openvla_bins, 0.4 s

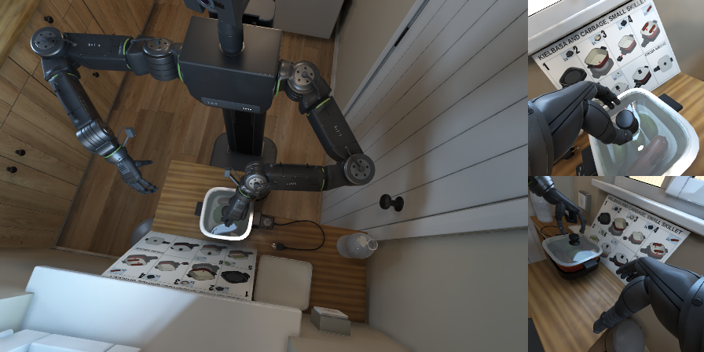R -376 -1 830, 35 17 92, 27 92 -27, 81, tips 13 -10 103, 18 89 104, 3 89 105, -10 90 102, -24 88 86. L -123 118 843, -36 19 91, 27 -91 30, 49, tips 13 -9 105, 20 -69 106, 5 -70 105, -8 -34 55, -18 -33 49. Base. Camera 1007, 6 -30 -95

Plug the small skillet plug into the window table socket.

128 128 128 128 128 128 255 128 128 128 128 128 128 128 128 128 128 128 128 128 128 128 180 161 139 136 98 129 154 128 128 128 128 128 128 128 128 128 128 128 128 128 128 128 128 128 128
